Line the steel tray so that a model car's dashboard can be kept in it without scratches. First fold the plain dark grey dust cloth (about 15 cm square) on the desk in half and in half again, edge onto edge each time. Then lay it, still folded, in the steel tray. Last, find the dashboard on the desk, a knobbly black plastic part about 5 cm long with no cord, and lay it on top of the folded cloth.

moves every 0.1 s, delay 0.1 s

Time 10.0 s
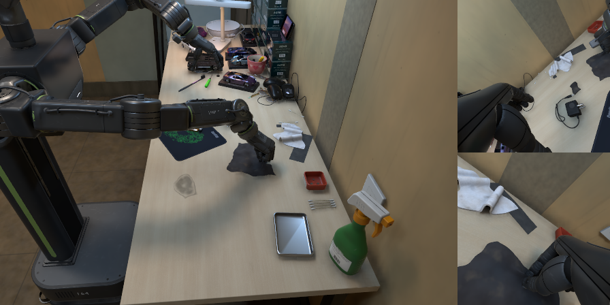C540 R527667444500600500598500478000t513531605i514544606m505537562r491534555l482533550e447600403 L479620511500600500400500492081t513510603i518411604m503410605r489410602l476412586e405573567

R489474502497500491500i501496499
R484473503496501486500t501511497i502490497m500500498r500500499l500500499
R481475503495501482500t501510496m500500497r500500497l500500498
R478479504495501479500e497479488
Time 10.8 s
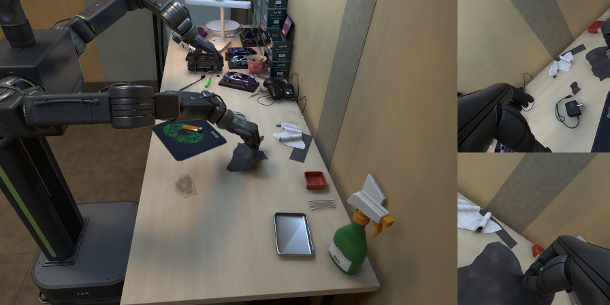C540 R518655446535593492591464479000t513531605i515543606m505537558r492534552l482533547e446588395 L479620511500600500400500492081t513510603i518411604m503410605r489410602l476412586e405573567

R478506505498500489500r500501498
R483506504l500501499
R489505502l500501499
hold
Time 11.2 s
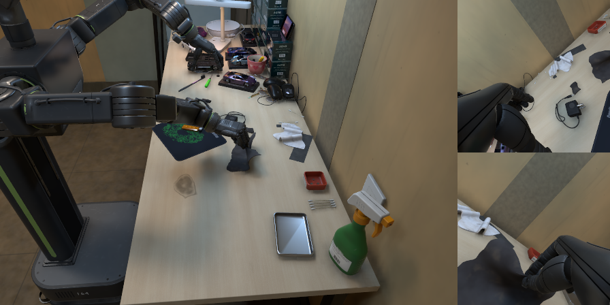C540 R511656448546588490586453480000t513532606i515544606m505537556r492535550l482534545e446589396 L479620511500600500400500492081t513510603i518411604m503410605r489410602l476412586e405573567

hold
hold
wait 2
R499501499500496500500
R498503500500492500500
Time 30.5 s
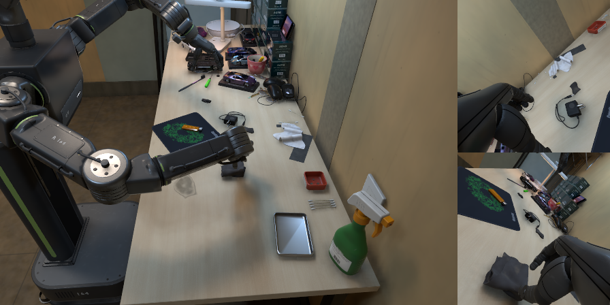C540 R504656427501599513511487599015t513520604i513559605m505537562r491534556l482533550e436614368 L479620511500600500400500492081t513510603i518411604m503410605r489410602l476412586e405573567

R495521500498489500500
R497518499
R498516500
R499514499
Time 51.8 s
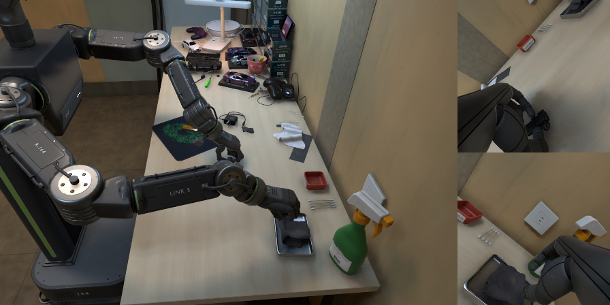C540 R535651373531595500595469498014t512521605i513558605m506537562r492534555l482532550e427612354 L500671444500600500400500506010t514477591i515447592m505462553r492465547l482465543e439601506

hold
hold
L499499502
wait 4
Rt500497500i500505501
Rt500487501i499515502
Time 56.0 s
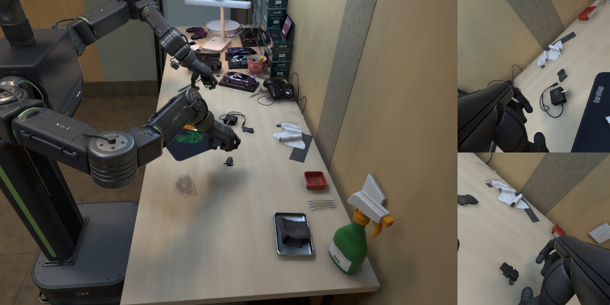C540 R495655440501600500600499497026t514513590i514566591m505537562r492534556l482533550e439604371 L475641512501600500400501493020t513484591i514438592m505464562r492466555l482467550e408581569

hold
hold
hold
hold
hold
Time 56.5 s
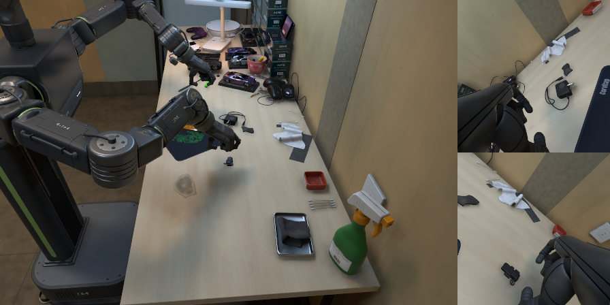C540 R495655440500600501600500498026t514513590i514566591m505537562r492534556l482533550e439604371 L474640516500600500400500492020t513484591i514438592m505464562r492466555l482467550e403581572

hold
R499500499 L500499499
hold
hold
L499500499
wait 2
R501503501
R503508503e503499506 L499499499
R506517506e506497512
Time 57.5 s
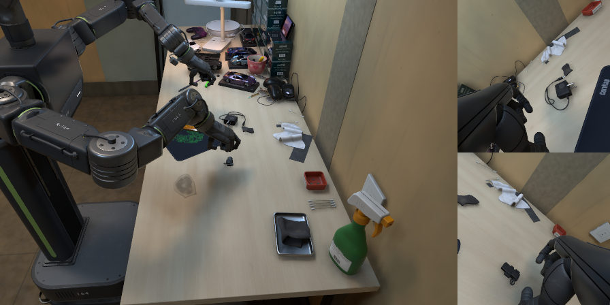C540 R495656440500600501600500497026t514513590i514566591m505537562r492534556l482533550e439605371 L474640515500600500400500492020t513484591i514438592m505464562r492466555l482467550e403581572

R509524508500501500500
R509528508
R508528506500501500500
R504525504
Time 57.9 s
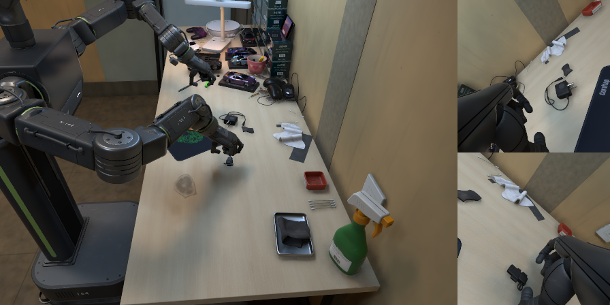C540 R498663443500600500600500497026t514513590i514566591m505537562r492534556l482533550e441605375 L474640515500600500400500492020t513484591i514438592m505464562r492466555l482467550e403581572

R501520502
R499515501
R499510500
hold
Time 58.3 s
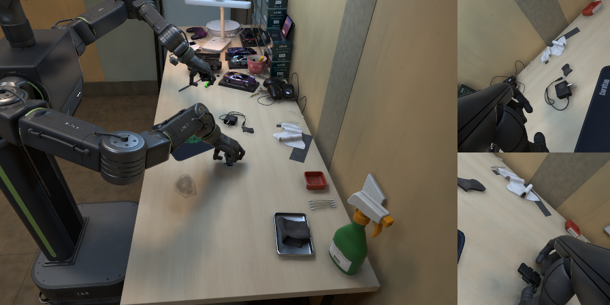C540 R499670444500600500600500496026t514513590i514566591m505537562r492534556l482533550e442609378 L474640515500600500400500492020t513484591i514438592m505464562r492466555l482467550e403581572

hold
hold
hold
Rt500504500i500495500
hold
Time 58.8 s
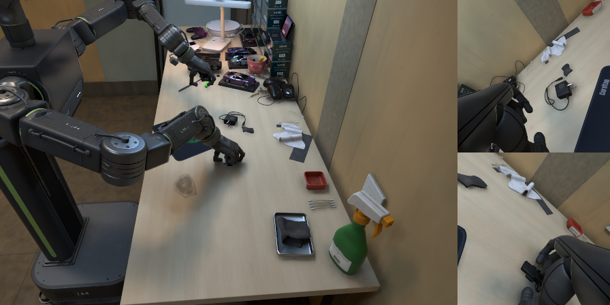C540 R499672444500600500600500496025t514513590i514566591m505537562r492534556l482533550e441610378 L474640515500600500400500492020t513484591i514438592m505464562r492466555l482467550e403581572

Ri500495500
Ri500495500
Rt500501500i500495500
Rt501502500i501495500
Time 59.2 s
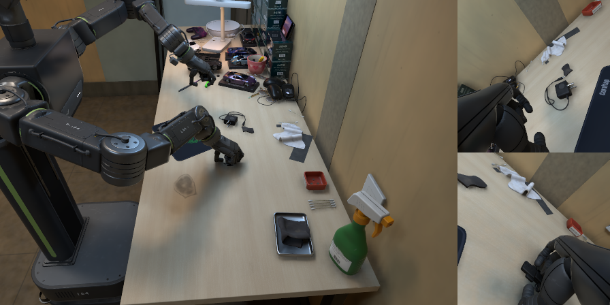C540 R499671444500600500600500496018t513517590i514559592m505537562r492534556l482533550e441610378 L474640515500600500400500492020t513484591i514438592m505464562r492466555l482467550e403581572

Rt501504500i501495500
Rt501504500i501495500
Rt500504500i500495500
Rt500504500i500495500
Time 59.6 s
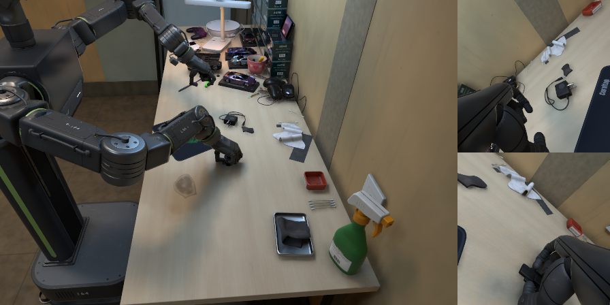C540 R499671444500600500600500496012t514521590i515553592m505537562r492534556l482533550e441610378 L474640515500600500400500492020t513484591i514438592m505464562r492466555l482467550e403581572

Rt500499500i500499499
Rt500502499i501497498m500500499r500500499l501500499
Rt500503498i501496497m500500497r500500497l501500498
Rt500505498
Ri501494498m500500497l500500498
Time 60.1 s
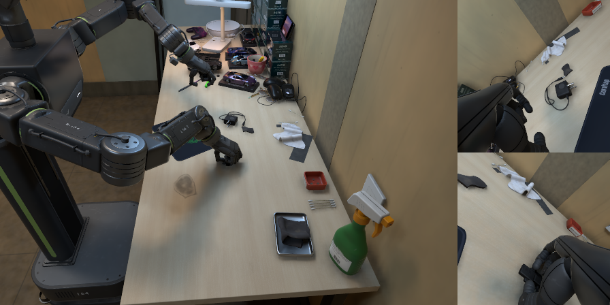C540 R499671444500600500600500496011t514522590i515553592m505537561r492534555l482533549e441610378 L474640515500600500400500492020t513484591i514438592m505464562r492466555l482467550e403581572

Rt500505498m500500497r500500498l500500498
R500500499i501492497r500500498
hold
Rt500505497i501491496m500500497r500500498l501501498
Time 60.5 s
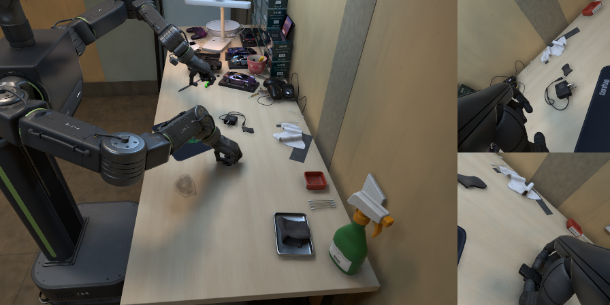C540 R499671444500600500600500496010t515523591i515553592m505537557r492534552l482533547e441610378 L474640515500600500400500492020t513484591i514438592m505464562r492466555l482467550e403581572

hold
hold
R499497499m500501498r500500498l500500498
R500492499
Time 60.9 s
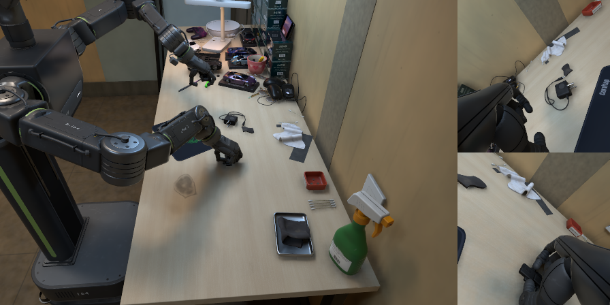C540 R499671444500600500600500497010t515523591i515553592m505537555r492534550l483534545e441610378 L474640515500600500400500492020t513484591i514438592m505464562r492466555l482467550e403581572

R502481496
R504471491e500482493
R510465481500501499500m500500499r500501499l500501499
R516464471
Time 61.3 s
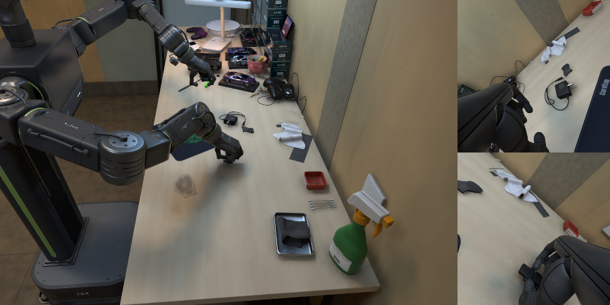C540 R500667443500600501600500496010t515523591i515553592m505538553r492533549l482534544e441608377 L474640515500600500400500492020t513484591i514438592m505464562r492466555l482467550e403581572

R525471459500502498500
R531480449499502497500
R536487442499503496500r499501499
R538492439499503495500e490498482
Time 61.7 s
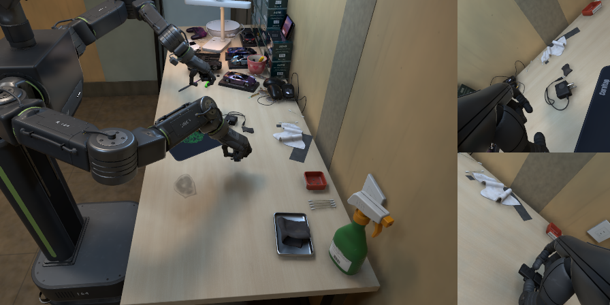C540 R507657432502600500600498495010t515523591i515553592m505538552r492534548l482535543e439602370 L474640515500600500400500492020t513484591i514438592m505464562r492466555l482467550e403582572

R539494438500503495500e491498485
R540494437500503494500e495498490
R539494437499503494500
R539494437499503494500
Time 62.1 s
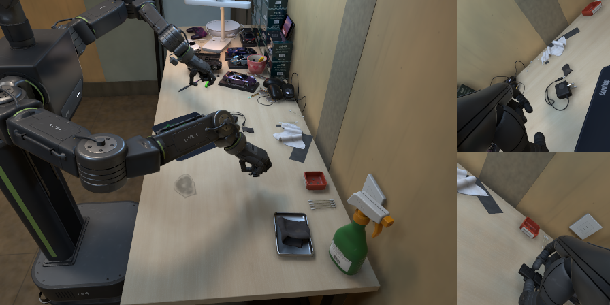C540 R520655412507600500599493492010t515523591i515553592m505538552r491535547l482535543e436601365 L474640515500600500400500492020t513484591i514438592m505464562r492466555l482467550e403581572

R538496439499503495500
R537499440499503496500
R534506443499502497500
R531511448
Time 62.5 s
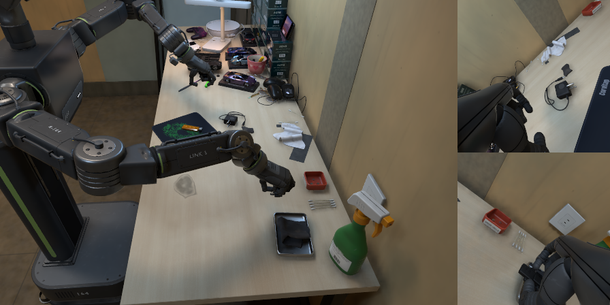C540 R534653392512599499599488489010t515523591i515553592m505538552r491535547l482535543e436602365 L474640515500600500400500492020t513484591i514438592m505464562r492466555l482467550e403582572

R525517456
R519521466500501498500
R511525478
R504526489
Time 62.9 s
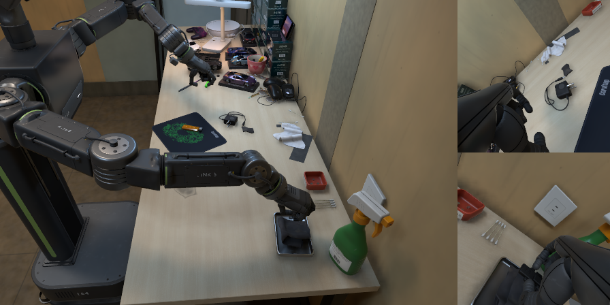C540 R543658376513599499598487488010t515523591i515553592m505538552r491535547l482535543e440607373 L474640515500600500400500492020t513484591i514438592m505464562r492466555l482467550e403582572

R498524496
R496519500
R496512501t500507497r500501500
R496508501
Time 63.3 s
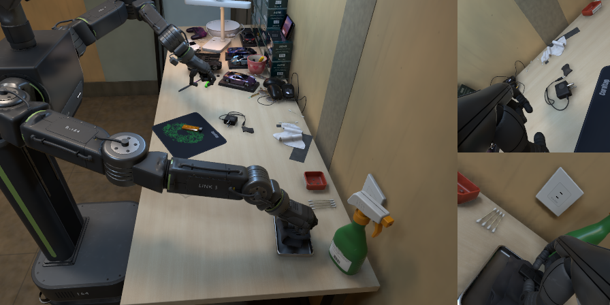C540 R545666373514599499598486487010t515523591i515553592m505538552r491535547l482535543e442612380 L474640515500600500400500492020t513484591i514438592m505464562r492466555l482467550e403582572

hold
hold
hold
hold
hold
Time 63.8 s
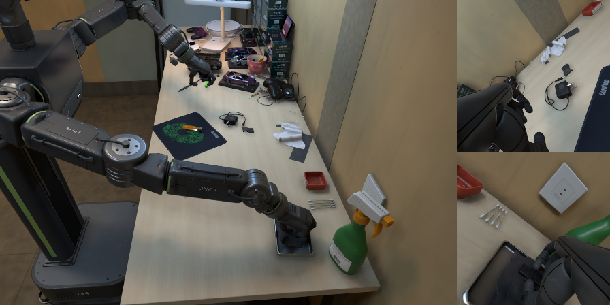C540 R544668373514599499598486487010t515523591i515553592m505538552r491536547l482535543e442613380 L474640515500600500400500492020t513484591i514438592m505464562r492466555l482467550e403582572

Rt500506497i501492497m500500501
Rt499501499i500499499m500499504r500500501l500500502
Rt499496499i499506499m500500505r500498506l501498506
Rt499494500i499509499m500498507r500498507
Rt499494501m500499506r500499506l500499503
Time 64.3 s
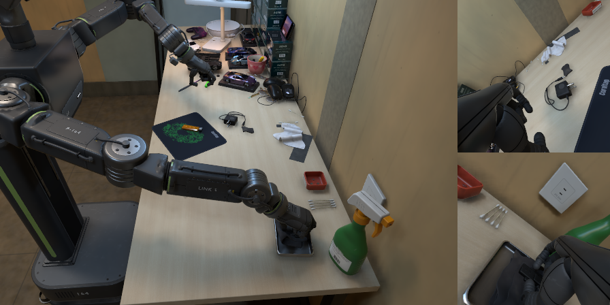C540 R544668373514599499598486487011t514522590i515554592m505537556r491535549l482534545e442613380 L474640515500600500400500492020t513484591i514438592m505464562r492466555l482467550e403582572

Rt500497500m500500505r500500504l500500501
Ri500501500r500500502l500500502
Rl500500501
R497497500l500500501
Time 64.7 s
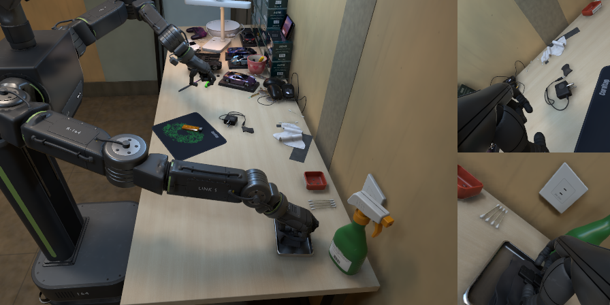C540 R544668373514599499598486487020t514517590i514562591m505537562r492534555l482533549e442613380 L474640515500600500400500492020t513484591i514438592m505464562r492466555l482467550e403582572

R497495500
R497491500
R498486501
R496478501e498486488
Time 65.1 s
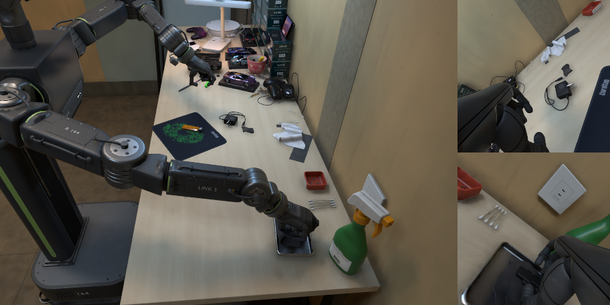C540 R544666373514599499598486487020t514517590i514562591m505537562r492534556l482533550e441612378 L474640515500600500400500492020t513484591i514438592m505464562r492466555l482467550e403582572

R493471501
R487462500
R480454500
R475448501
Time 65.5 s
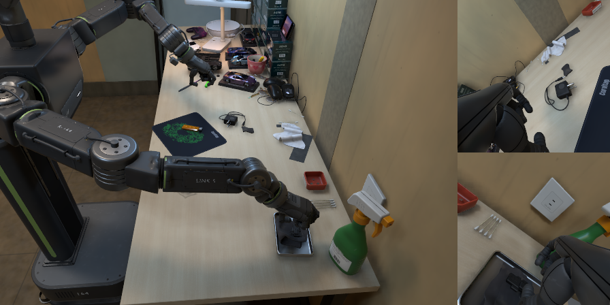C540 R542657373514599498598486487020t514517590i514562591m505537562r492534556l482533550e440607372 L474640515500600500400500492020t513484591i514438592m505464562r492466555l482467550e403581572

R473446501
R476452502
R481463501
R488476501e493487491 Le501499499
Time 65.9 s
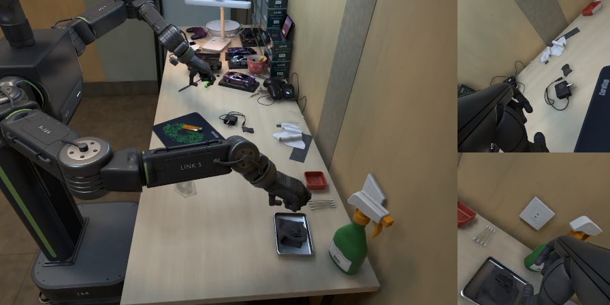C540 R534640374515599498598485487020t514517590i514562591m505537562r492534556l482533550e432598357 L474640515500600500400500492020t513484591i514438592m505464562r492466555l482467550e403581572

hold
R497494500
hold
hold
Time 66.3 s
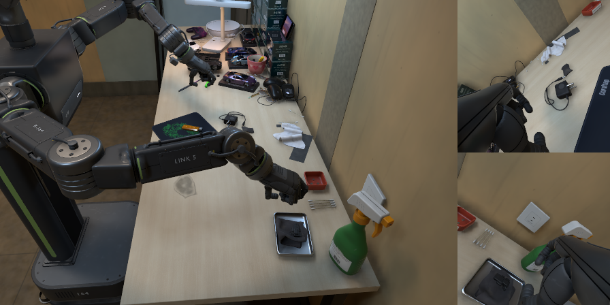C540 R533637374514599498598486487020t514517590i514562591m505537562r492534556l482533550e431596356 L474640515500600500400500492020t513484591i514438592m505464562r492466555l482467550e403581572

hold
hold
hold
R499499501
hold
hold
R498499501
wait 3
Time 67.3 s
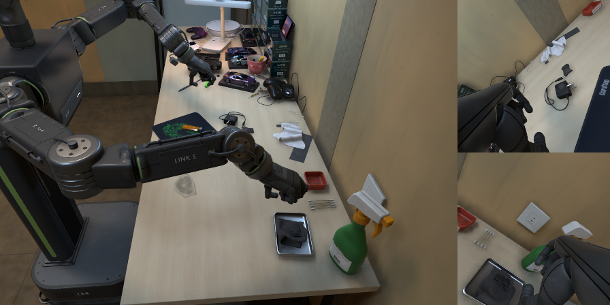C540 R533637374514599499598486487020t514517590i514562591m505537562r492534556l482533550e431595356 L474640515500600500400500492020t513484591i514438592m505464562r492466555l482467550e403581572

hold
hold
hold
hold
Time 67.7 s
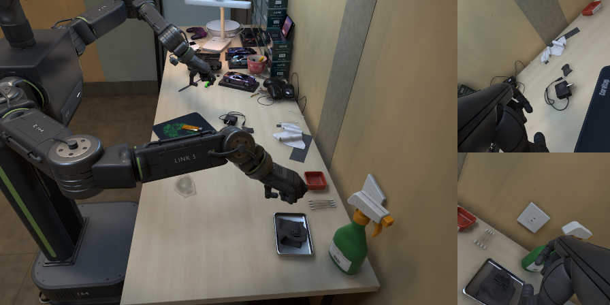C540 R533637374514599499598486487020t514517590i514562591m505537562r492534556l482533550e431595356 L474640515500600500400500492020t513484591i514438592m505464562r492466555l482467550e403581572

hold
hold
hold
hold
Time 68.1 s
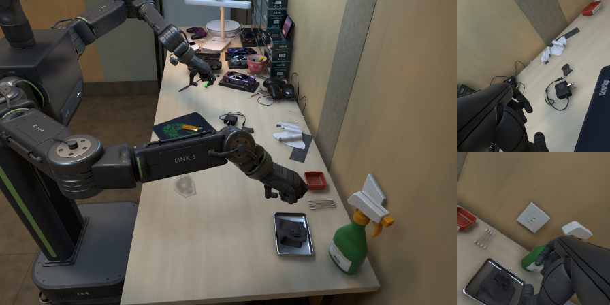C540 R533637374514599499598486487020t514517590i514562591m505537562r492534556l482533550e431595356 L474640515500600500400500492020t513484591i514438592m505464562r492466555l482467550e403581572

done
